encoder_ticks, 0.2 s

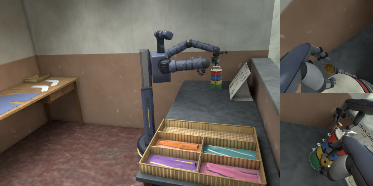R joints 93 11 -98 115 38 -76 89, 470 113 962, 22 11 -97, 87 42 25, 16, tips 15 31 124, 24 63 125, 6 62 125, -10 43 56, -22 42 51. L joints 112 14 -119 68 87 -97 120, 644 185 1008, -1 1 -100, -28 -96 0, 43, tips 15 -18 124, 24 -75 126, 6 -75 126, -10 -40 66, -21 -39 60. Torso joints 650. Base. Camera -106 -2141 1630, -4 94 -34, 100 1 -8
3112,2175,936,3361,2482,1187,3061,16,15,31,124,24,63,125,6,62,125,-10,43,56,-22,42,51,3319,2212,689,2823,3038,945,3418,43,15,-18,124,24,-75,126,6,-75,126,-10,-40,66,-21,-39,60,650,0,0,2048

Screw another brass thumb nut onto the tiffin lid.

3112,2175,937,3361,2482,1187,3061,2,18,50,118,22,51,121,6,56,123,-10,44,55,-21,41,51,3319,2211,688,2821,3037,947,3415,41,15,-20,125,24,-72,126,6,-73,126,-10,-40,65,-21,-39,60,650,0,0,2048
